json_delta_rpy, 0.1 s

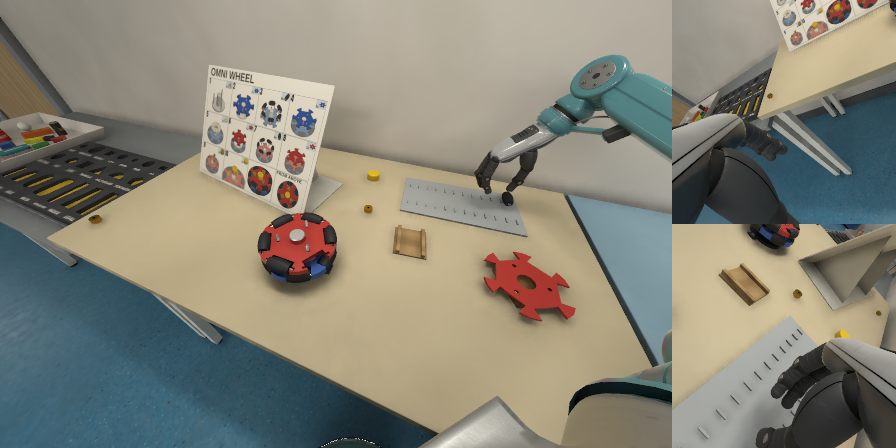R 462 -558 76, -10 -13 -99, 56 81 -17, 31, tips 15 24 124, 23 70 125, 6 69 126. L 313 440 173, 0 0 -100, -99 17 0, 96, tips 15 13 123, 24 -101 126, 6 -106 125. Base. Head -23 44. Camera 202 -32 383, 66 -27 -70, -38 -92 0

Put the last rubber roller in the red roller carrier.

{"right": {"position": {"x": 1.2, "y": -16.3, "z": -0.8}, "rotation": {"roll": 0.4, "pitch": -0.3, "yaw": -1.3}, "grip": 0.33}}
